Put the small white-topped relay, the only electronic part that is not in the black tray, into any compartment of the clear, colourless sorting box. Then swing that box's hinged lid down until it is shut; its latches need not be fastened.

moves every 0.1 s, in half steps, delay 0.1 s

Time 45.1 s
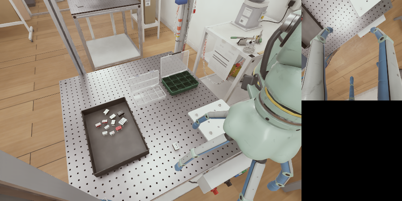C550 R541584278500600500541500409182t500400692i595469692m559581692r441581692l405469692e576489313

hold
R498504504t500506500i494502500m497495500r503495500l506502500
R497512512500498500500t500512500i489504500m493491500r507491500l511504500
R492528527500494500500t500511500i489504500m493491500r507491500l511504500
R485544543500492500500t500508500i490503500m494491500r506491500l510503500
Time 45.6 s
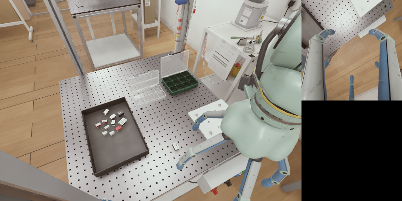C550 R541586279500600500542500409169t500409692i586472692m553573692r447573692l414472692e576489313

R475554552500490500500t500506500i490503500m494491500r506491500l510503500
R474562556500490500500t500505500i490503500m494491500r506491500l510503500
R472566558500490500500t500506500i490503500m494491500r506491500l510503500
R470564560500488502500t500507500i490503500m494491500r506491500l510503500
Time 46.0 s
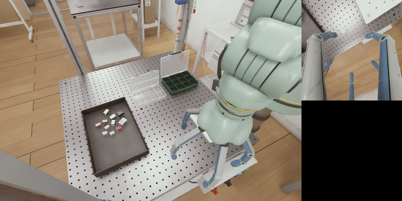C550 R536598290501600500549499413145t500418692i573476692m545562692r455562692l427476692e572494319

R472564560500488502500t500508500i490503500m494491500r506491500l510503500
R478568558500490500500t500508500i489503500m493491500r507491500l511503500
R481572551500490500500t500509500i489503500m493491500r507491500l511503500
R479574543500490502500t500509500i489504500m493491500r507491500l511504500
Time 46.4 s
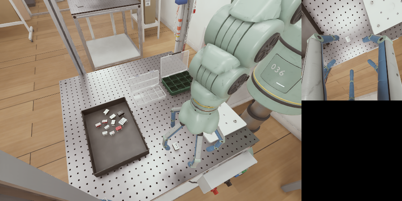C550 R530615304502600500557499418116t500430692i559481692m536550692r464550692l441481692e564505327

R484574537500490502500t500509500i489504500m493491500r507491500l511504500
R490576531500490502500t500509500i489504500m493490500r507490500l511504500
R493562520498492502500t500510500i489504500m493490500r507490500l511504500
R497542512t500510500i488504500m493490500r507490500l512504500
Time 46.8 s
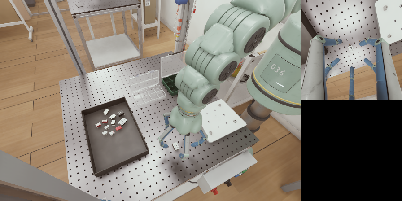C550 R527629310501600500562499422092t500440692i546485692m528539692r472539692l454485692e561515331

R501522508500498502500t500511500i488504500m493490500r507490500l512504500
R500508502t500512500i489504500m494491500r506491500l511504500
Rt500512500i494502500m497495500r503495500l506502500
Rt500512500i497501500m498497500r502497500l503501500
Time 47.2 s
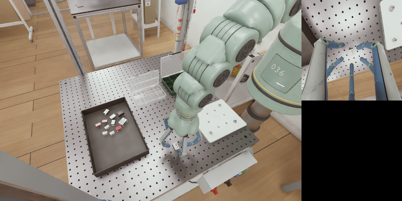C550 R527633312501600500563500422063t500455692i532490692m520527692r480527692l468490692e560519332

Rt500502499i496501499m498497499r502497499l504501499
Rt500513497i480507494m487483494r513483494l520507494
R500500500t500504500i500500499m500500499r500500499l500500499
R500504500i505498501m503504501r497504501l495498501
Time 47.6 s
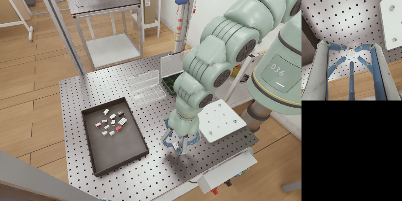C550 R527633312501600500563500422037t500468690i520494689m512517689r488517689l480494689e560519332

R502512500t500499501
R502526500
R500536498t500501500
R498536498
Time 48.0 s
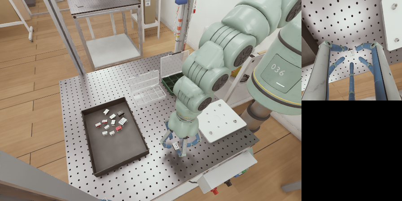C550 R527637312501600500563500422050t500468691i529490691m518525691r482525691l471490691e560522332

R498528500
R498516500
hold
hold
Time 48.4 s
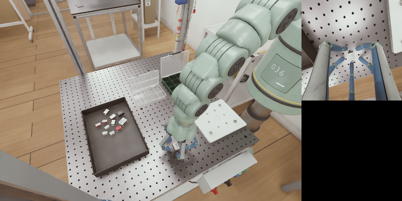C550 R527642311501600500563500422050t500468691i529490691m518525691r482525691l471490691e559528332

hold
Rt500505500i496501500m498497500r502497500l504501500
hold
Rt500505500m498497500r502497500
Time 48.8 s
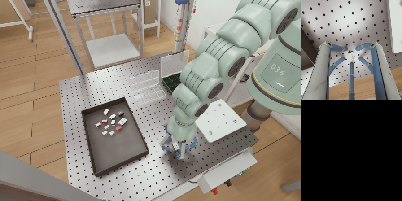C550 R527642311501600500563500422046t500471691i528491691m517524691r483524691l472491691e559528332

Rt500505500i496501500m498497500r502497500l504501500
Rt500505500i496501500m498497500r502497500l504501500
Rt500505500m498497500r502497500
Rt500505500i496501500m498497500r502497500l504501500
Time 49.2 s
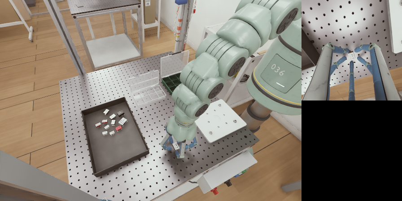C550 R527642311501600500563500422036t500478691i523493691m515520691r485520691l477493691e559528332

Rt500505500i496501500m498497500r502497500l504501500
Rt500505500m498497500r502497500
Rt500501500i496501500m498497500r500501500l504501500
R500496500t500499500i496501501m498497501l504501501
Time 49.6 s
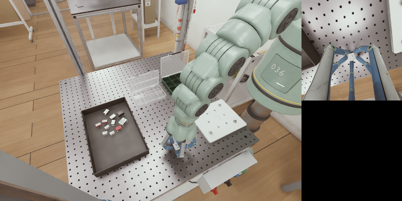C550 R527642311501600500563500422028t500482692i519494691m512517691r487518691l481494691e559528332

R500486500m498497501
R498474502i495502500m497496500l504501500
R498462502i494502500m496495500l506502500
R500464500i494502499m496495499l502501499
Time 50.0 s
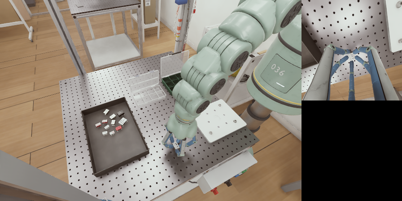C550 R526637312500600500563500422026t500481692i514495692m509513692r486519691l484495692e559522332

R504472500t500505498i494502497m496495497r503496498l507502497
R502484500t500510496i488504494m493490494r508489496l515505493
Rt500515494i482506491m489485491r512484493l522507490
R500500500t500513495l523507490
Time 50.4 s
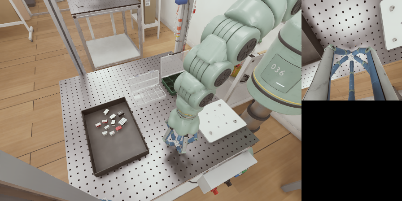C550 R527632312500600500563500422021t500484691i511497690m507510690r487517690l484495692e560519332

R502500500m490487493
Ri484505493l522507491
Rt500511496i487504494m492490495r509487495l519506492
R498500502t500509497i490503495m494492496r507490496l516505493
R497496512i490503496m494492497
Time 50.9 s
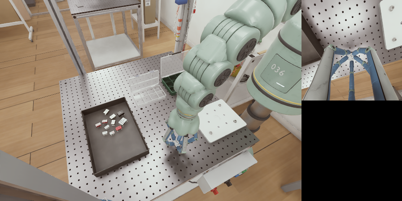C550 R527632312501600500563500422020t500484691i511497690m507509690r488517690l484495692e560519332

R492490527l518506493
R483482551
R475478574500498500500
R468480590
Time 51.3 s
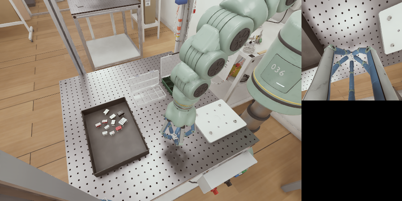C550 R524630320500600500563500423021t500484691i511496690m507510691r488517690l484495692e559516336

R466486596
R467494600
R467498600
R464498599
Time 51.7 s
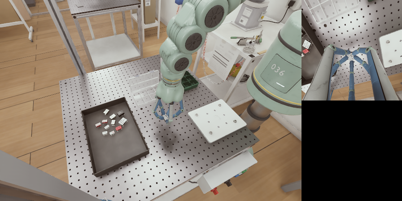C550 R517627340501600500564499423021t500484691i511496690m507510691r488517690l484495692e554512350

R463498601502498500500
R465500603
R469504600
R474508598500498500500
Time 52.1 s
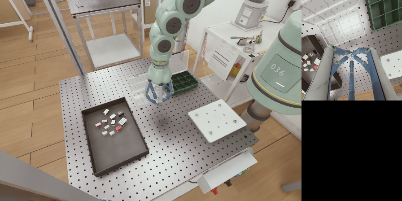C550 R509627362501600500565500424021t500484691i511496690m507510691r488517690l484495692e549514366

R478512588
R485526553
R495540518
R500538502t500510496i489503496r507488495l519506492
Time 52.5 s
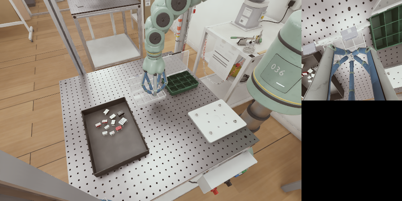C550 R506631377501600500565499424021t500484691i511496690m507510691r488517690l484495692e547520378

R500524500
R500510500
Ri489502496r507488496
Ri489502496r507488496
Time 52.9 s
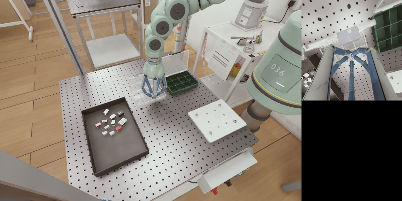C550 R506636377501600500565499424021t500484691i511496691m507510691r488517690l484495692e547526379

Ri489502496r507488495
Rt500507498i492502497m495494497r505491497l514504495
Rt500502499i498500499m499498499r501497499l504501498
Rt500499500i501500500m500501500r500501500l499500500
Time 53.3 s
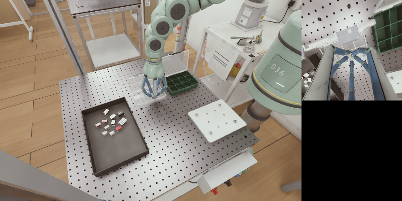C550 R506636377501600500565500424021t500483691i511496691m507510691r487517691l484495692e547526378

Rt500499500i501500500m501501500r499501500l499500500
Rt500498500i502499500m501502500r499501500l499500500
Rt500498500i502499500m501502500r499502500l498499500
hold
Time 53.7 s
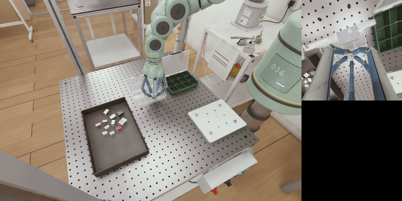C550 R506636377501600500565500424025t500481691i513496691m508511691r486519691l481494692e547526378

Ri503499500m502503500l498499500
R500498500i505498500m503504500r500499500l499500499
R502486500500500502500t500499500m503504500r501498500
R502468498i504499500r502497500
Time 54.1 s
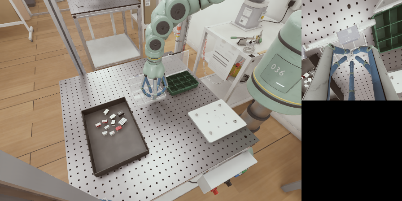C550 R506636377501600500565500424030t500480691i517494691m511515691r486520691l479493692e547525378

R504442494500500502500i502499501
R505424492500500502500
R498406496500500504500
R493408511502500504500
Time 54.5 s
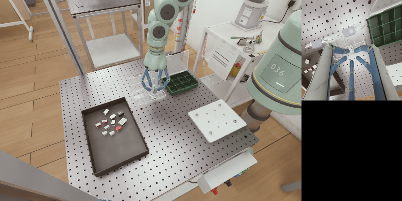C550 R506622376497600500565502424030t500479691i520493692m512517691r487517691l479493691e549513378

R477422542
R467444572500500502500
R460468597500500504500
R463490607500500504500
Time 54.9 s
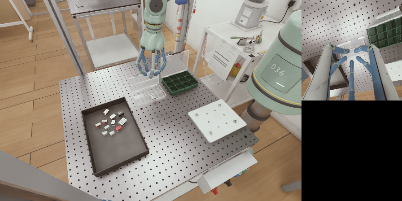C550 R500607387494600501565505424030t500479691i520493692m512517691r487517691l479493691e550501382

R457506601502500506500
R462522589502500506500
R474544556
R492562525
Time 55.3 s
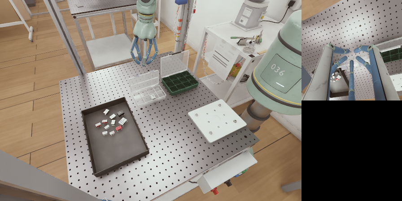C550 R493609407491600502565507424030t500479691i520493692m512517691r487517691l479493691e548510396

R496556506
R496534500
R500516498
hold
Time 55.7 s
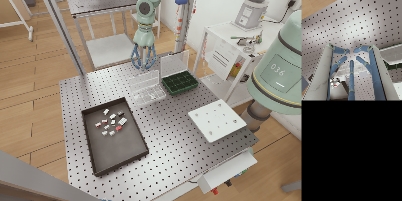C550 R492619409491600502565507424030t500479691i520493692m512517691r487517691l479493691e547522399

hold
hold
R505502490
R513502479
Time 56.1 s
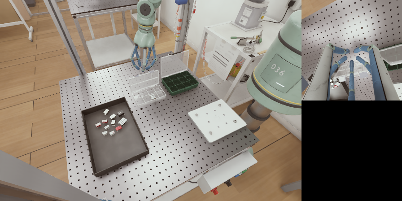C550 R492619409490599502565508424030t500479691i520493692m512517691r487517691l479493691e547521398

R518500469
R518496463
R519502461498500500500
R519502459
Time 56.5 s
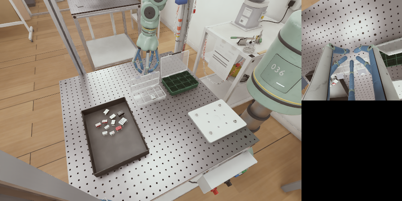C550 R495619401490599502565508424030t500479691i520493692m512517691r487517691l479493691e548515395

R519502457
R523508450
R523512446
R524520444498500498500
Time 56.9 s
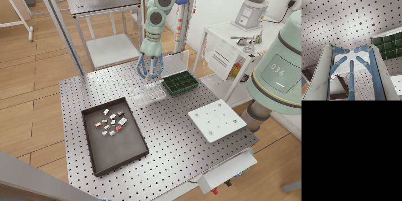C550 R500621392489599501565508424030t500479691i520493692m512517691r487517691l479493691e549510389

R525532450
R523542460
R516546473
R509540481
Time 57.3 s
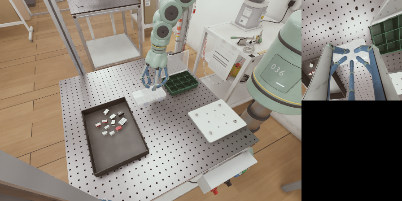C550 R505628382490600501565507424030t500479691i520493692m512517691r487517691l479493691e550512382

R501530490
R500520496
R500512500
hold
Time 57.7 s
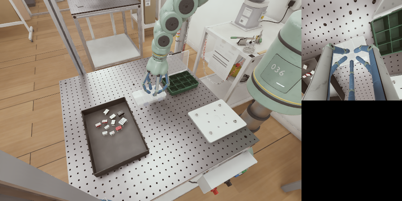C550 R506634380491600501565507424030t500479691i520493692m512517691r487517691l479493691e550517380

hold
Rm500501501
R500498500t500496501i504499500m502503501r498503501l497499500
R500488498t500491500i510497499m506508500r495507500l492497500
R500474494t500486500i514496500m509513500r492511500l487496500
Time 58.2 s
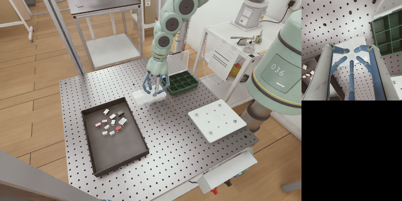C550 R506634380490600500565507424034t500477692i522493692m513518692r486519691l478493691e550518380

R499448484t500484500i516495500m510514500r490513500l484495500
R497422478t500483500i516495500m510514500r490514500l483495500
R496406476t500483500i516495500m510514500r489514500l483495500
R497402478t500483500i516495500m510514500r489515500l483495500
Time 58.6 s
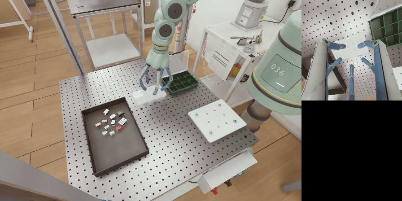C550 R505621377489599501565507424075t500456692i542486691m526535691r475535691l458487692e551508378

R495406480t500484500i515495500m510513500r490514500l485495500
R495418482t500490500
R497440486
R501464492
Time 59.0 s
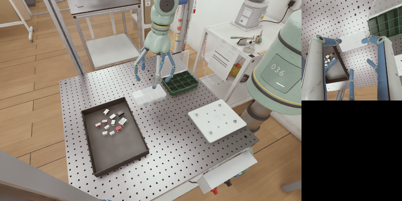C550 R504602373489599501565507424112t500438692i558481691m536550691r464550691l442481692e554493375

R500482496
hold
hold
hold
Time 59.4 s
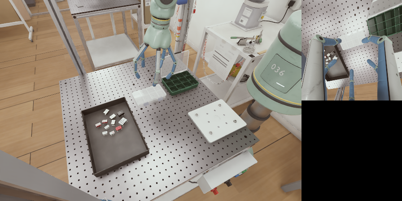C550 R504599372490600500565507424113t500437692i559481691m537550691r463551691l441481692e555490374

hold
hold
hold
hold
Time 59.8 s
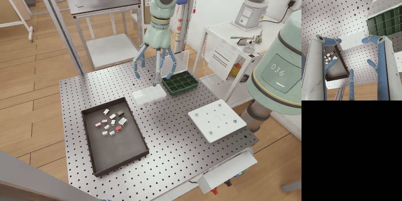C550 R504599372490600500565507424113t500437692i559481691m537550691r463551691l441481692e555490374

hold
hold
hold
hold
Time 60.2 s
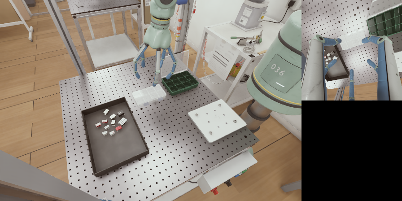C550 R504599372490600500565507424113t500437692i559481691m537550691r463551691l441481692e555490374

done
